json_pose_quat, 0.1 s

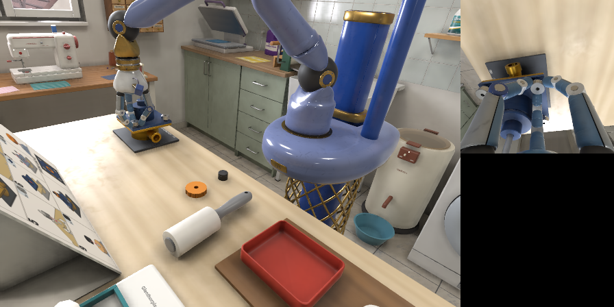R 499 -297 87, 0 0 -100, 77 -64 0, 21, tips 0 -17 147, 16 9 147, -17 10 147. Base. Camera 801 448 410, -60 -64 -48, -75 65 6
{"arm": {"position": [0.499, -0.297, 0.087], "rotation": [0.003, -0.906, -0.424, 0.000], "gripper": 0.021, "thumb": [0.000, -0.017, 0.147], "index": [0.016, 0.009, 0.147], "middle": [-0.017, 0.010, 0.147]}, "base": [0.000, 0.000, 0.000]}

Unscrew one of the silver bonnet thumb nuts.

{"arm": {"position": [0.500, -0.298, 0.087], "gripper": 0.005, "thumb": [0.000, -0.009, 0.143], "index": [0.006, 0.003, 0.141], "middle": [-0.006, 0.004, 0.141]}}
